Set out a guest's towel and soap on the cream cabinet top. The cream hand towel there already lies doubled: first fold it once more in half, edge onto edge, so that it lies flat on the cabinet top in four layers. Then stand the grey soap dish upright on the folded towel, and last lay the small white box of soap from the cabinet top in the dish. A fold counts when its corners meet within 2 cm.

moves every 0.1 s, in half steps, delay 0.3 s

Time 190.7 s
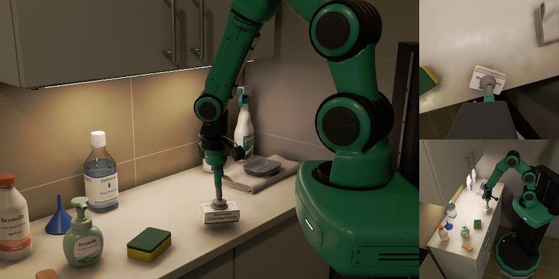C516 R509612508508598518577482561000e535479468

R537486594499470498500
R539488593499468498500
R538490591499470498500
R539488593501470497500
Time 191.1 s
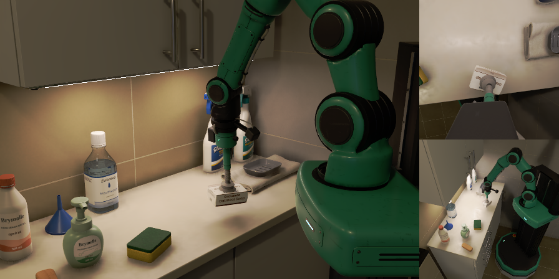C516 R514607522505598518566484574000e541477473

R537488594501470497500
R537488594500470500500
R535490586500472500500
R522494554502482499500
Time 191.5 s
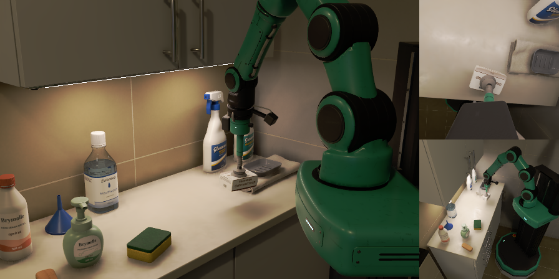C516 R523604542501599516548486587000e545480482

R506498520
hold
hold
R499502503
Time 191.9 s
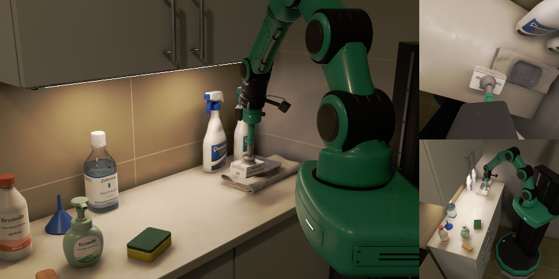C516 R529602558497599515532487594000e549484491

hold
hold
R497502504
hold
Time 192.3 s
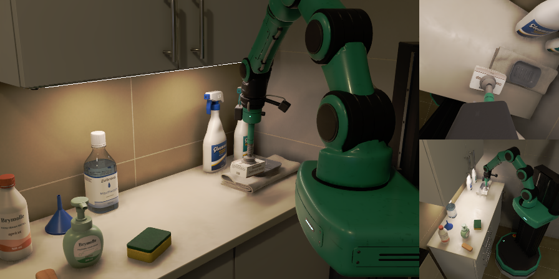C516 R530602558498599515531486594000e549484491

hold
R499500503
hold
R507502521501498497500
R521504552503498496500
R532504576504498495500
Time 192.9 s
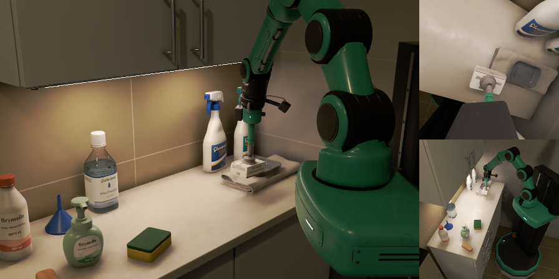C516 R530602559498599515531486594000e549484491

R537504585504498495500
R537504585503498494500
R536504583505498493500
R532506580505498493500
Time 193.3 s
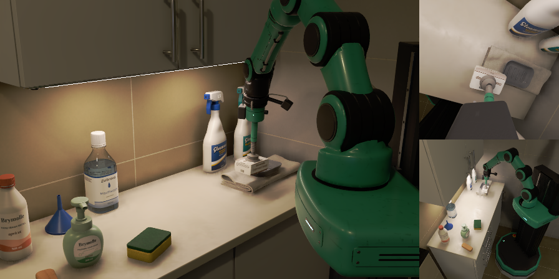C516 R534603568499599516529485594000e550489496

R532510576506498494500
R523514560504498495500
R514514534
R504516516
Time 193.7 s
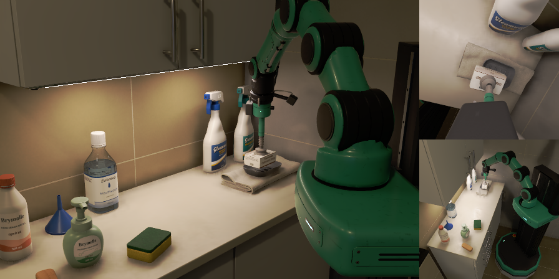C516 R541603585503598518527482595000e552499506

R499516507
R498518505
R498520505
R498516505
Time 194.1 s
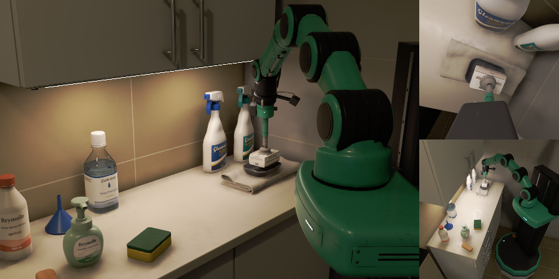C516 R545606593505598519526481595000e554506510

hold
hold
hold
R496504502498500501530
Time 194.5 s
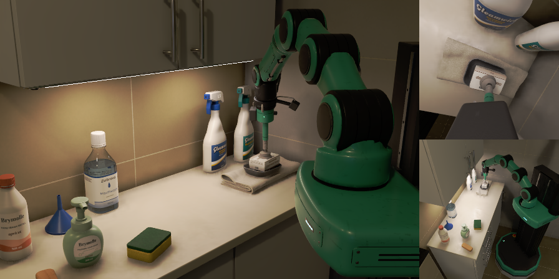C516 R545609594505598519526480595000e553508512

hold
R499504503
hold
R498488496
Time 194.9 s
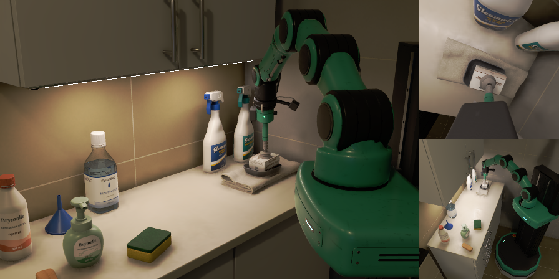C516 R545610594505598519526481595000e553508512

R498474492
R499464485
R501460477
R502458462
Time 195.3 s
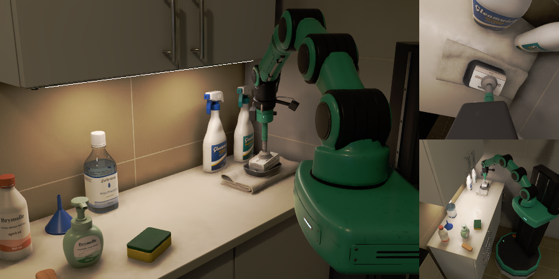C516 R545609594504598518526481595040e554507511

R506460440
R510460422
R511460415
R512460416
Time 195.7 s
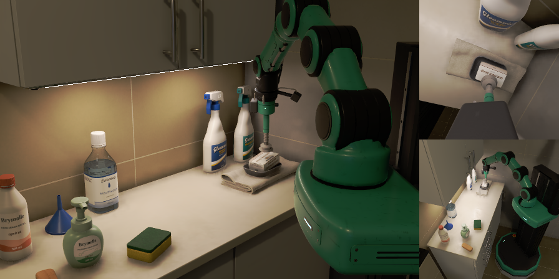C516 R545601588504598519526481595040e554499507

R510462417
R508470434
R504484469
hold
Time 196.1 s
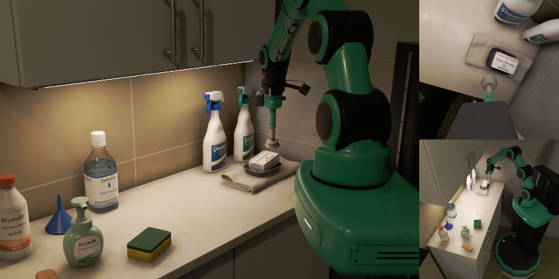C516 R548593571504598519526480595040e556485493

hold
hold
hold
hold
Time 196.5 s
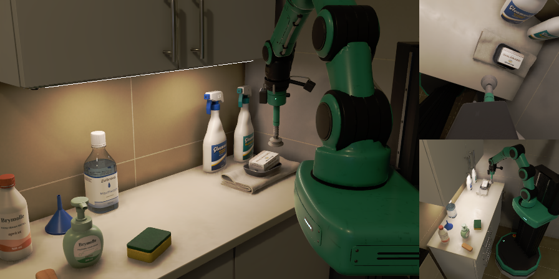C516 R549590564504598519526481595040e557479486

R498496496
R497496495
hold
hold
hold
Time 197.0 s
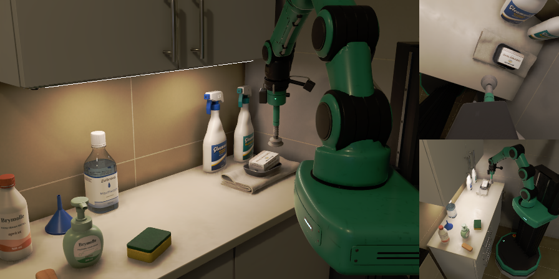C516 R549590564505598519526481595040e557479486

hold
hold
hold
hold
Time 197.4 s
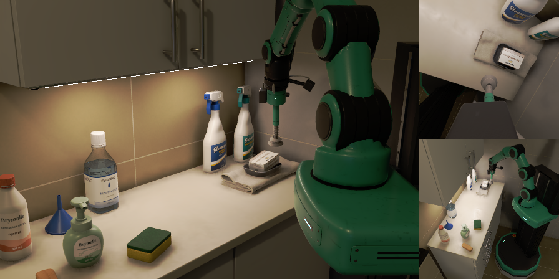C516 R549590564505598519526481595040e557479486

hold
hold
hold
hold
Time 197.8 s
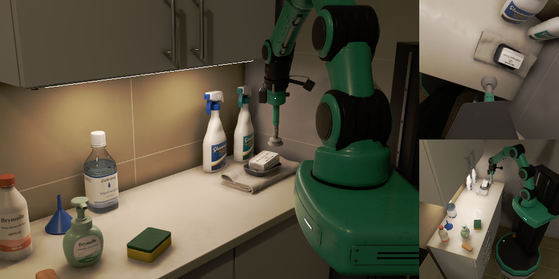C516 R549590564505598519526481595040e557479486

done
